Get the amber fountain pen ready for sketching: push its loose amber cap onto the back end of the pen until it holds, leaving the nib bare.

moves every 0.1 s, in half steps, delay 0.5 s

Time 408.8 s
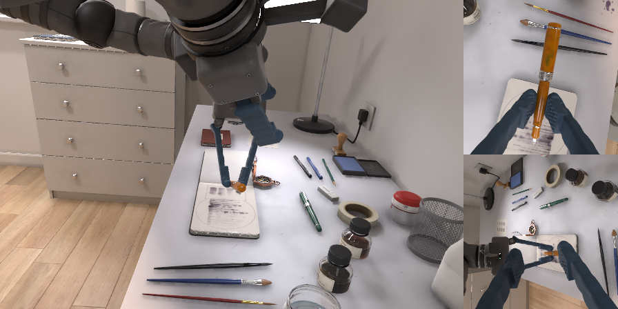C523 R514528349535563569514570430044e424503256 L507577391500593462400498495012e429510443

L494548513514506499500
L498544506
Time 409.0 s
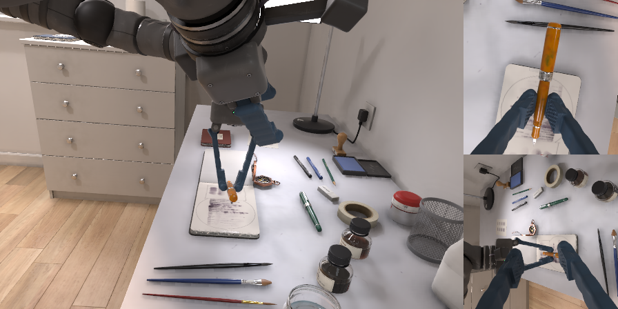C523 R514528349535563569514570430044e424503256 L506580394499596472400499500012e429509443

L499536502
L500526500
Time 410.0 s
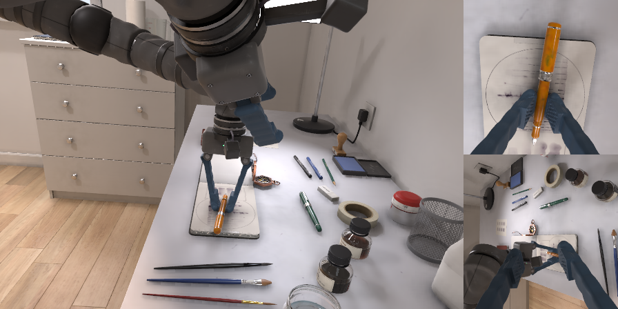C523 R514528349535563569514570430044e424503256 L504595401500600495401500511012e429513437

hold
hold
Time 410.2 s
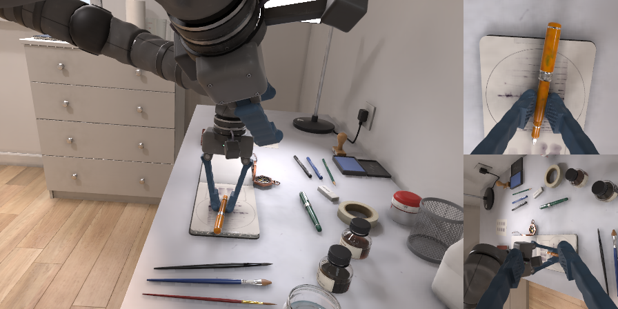C523 R514528349535563569514570430044e424503256 L504595401500600495401500511012e429513437

hold
hold
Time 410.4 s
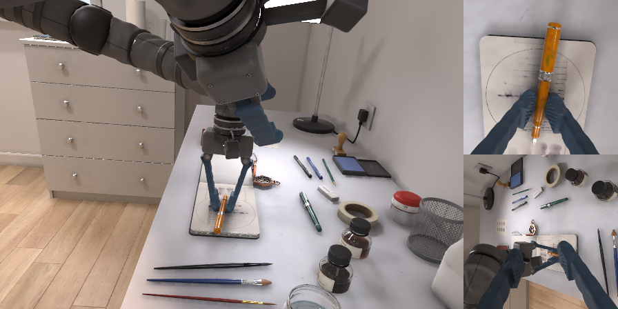C523 R514528349535563569514570430044e424503256 L504595401500600495401500511012e429513437

L500500500
L500494500
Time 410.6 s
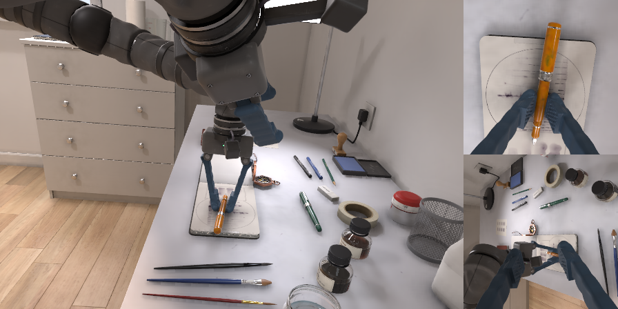C523 R514528349535563569514570430044e424503256 L504596401500600495401500511021e429513437

L500484500500500500530
L500464500
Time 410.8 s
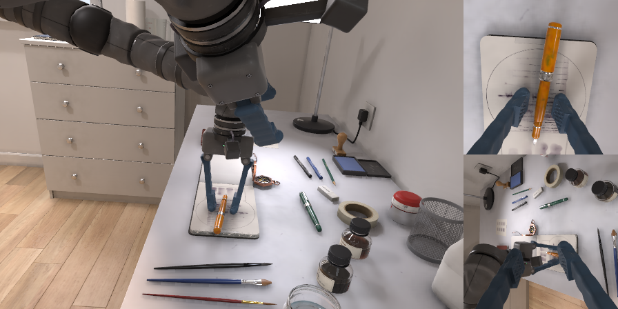C523 R514528349535563569514570430044e424503256 L504595401500600495401500511030e429513437

L500440500
L500414500
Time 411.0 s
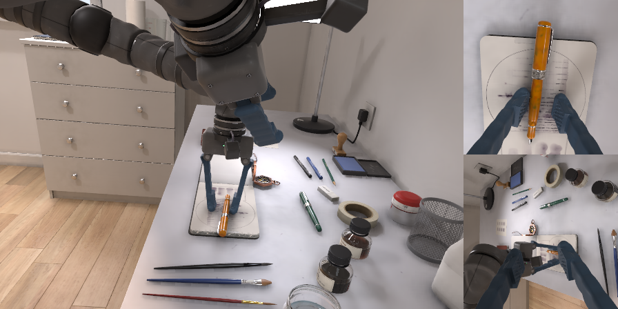C523 R514528349535563569514570430044e424503256 L504595401500600495401500511030e429513437

L501392498
L500380500
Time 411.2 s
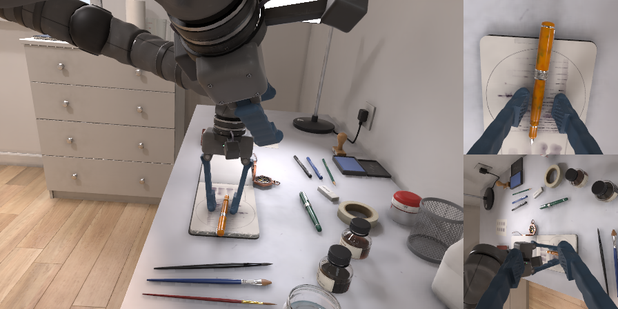C523 R514528349535563569514570430044e424503256 L504595401500600495401500511030e429513437

L500384500
L500406500e508446512
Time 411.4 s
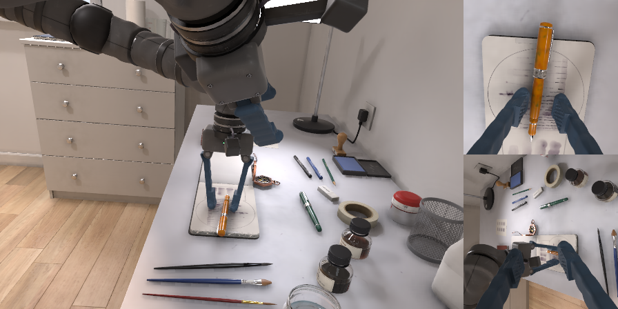C523 R514528349535563569514570430044e424503256 L504593401500600495401500511030e429512438

L501434498
L500464500
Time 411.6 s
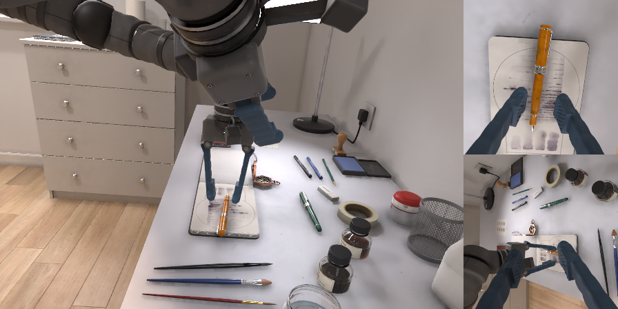C523 R514528349535563569514570430044e424503256 L504584401500600495401501511058e430507442

hold
hold
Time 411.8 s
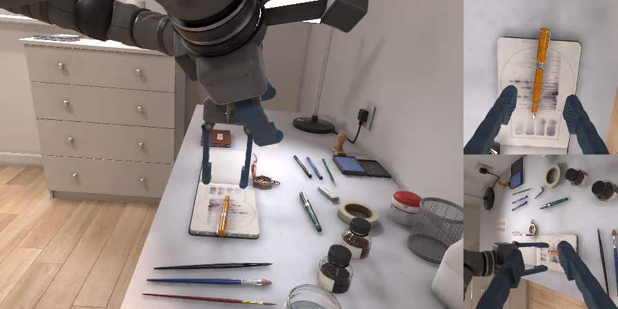C523 R514528349535563569514570430044e424503256 L504577401500600495401501511060e430505444

hold
hold
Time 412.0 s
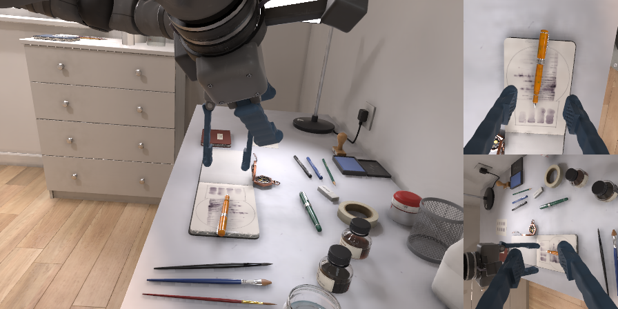C523 R514528349535563569514570430044e424503256 L504567401500600495401501511060e431500446

hold
hold
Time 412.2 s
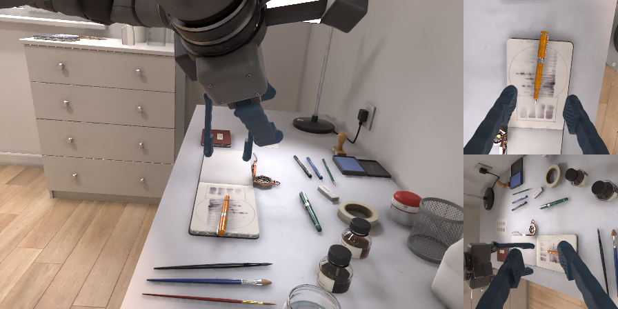C523 R514528349535563569514570430044e424503256 L504563401500600495401501511060e432497446

hold
hold
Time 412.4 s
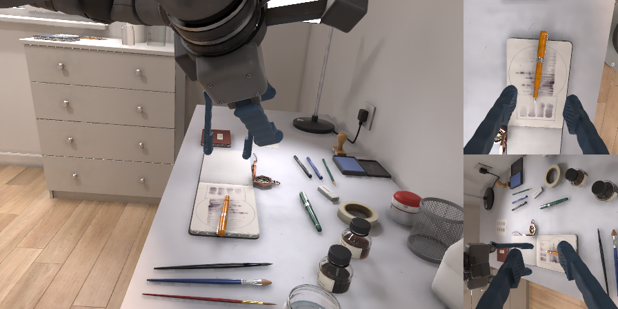C523 R514528349535563569514570430044e424503256 L504563401500600495401500511060e432497446

hold
hold
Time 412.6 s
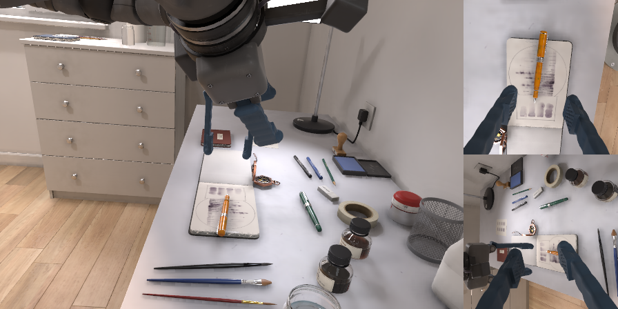C523 R514528349535563569514570430044e424503256 L504563401500600495401500511060e432497446

hold
hold
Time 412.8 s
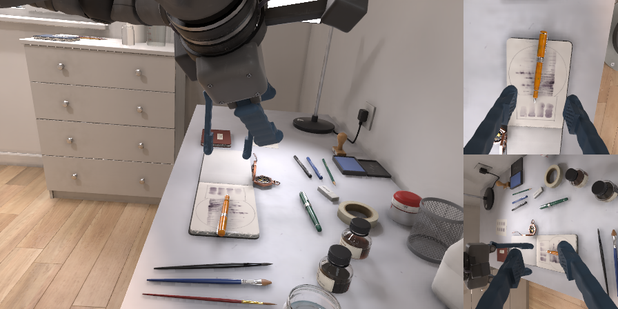C523 R514528349535563569514570430044e424503256 L504563401500600495401500511060e432497446

hold
hold
